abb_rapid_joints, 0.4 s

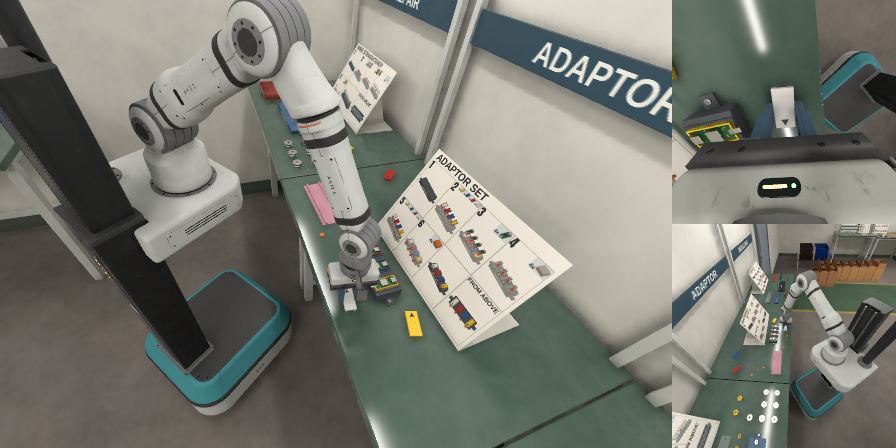R joints 84 49 105 0 25 50, 119 -518 817, 0 0 -100, -72 69 0, 30. Torso joints 555. Base. Camera -263 -694 1480, 61 37 -70, 58 -81 7
MoveAbsJ [83.5,49.3,105.3,0.3,25.3,50.2], vmax, fine, tool0;
g_MoveTo 29.6;
Set_torso [555.4];
Set_base [0.0,0.0,0.0];

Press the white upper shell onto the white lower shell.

MoveAbsJ [83.4,47.8,105.9,0.2,26.1,49.6], vmax, fine, tool0;
g_MoveTo 0.0;
Set_base [0.2,0.0,0.0];
